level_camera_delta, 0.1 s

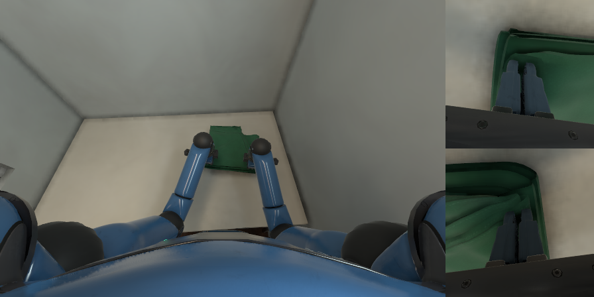R 139 742 381, -3 98 18, -12 18 -98, 7. L -61 738 403, 6 98 16, 10 -17 98, 8. Base. Head 0 57. Camera 809, 0 84 54, 100 0 0

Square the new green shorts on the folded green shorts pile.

R501504499499500500502 L501504501500500500501 B500500500 E499500
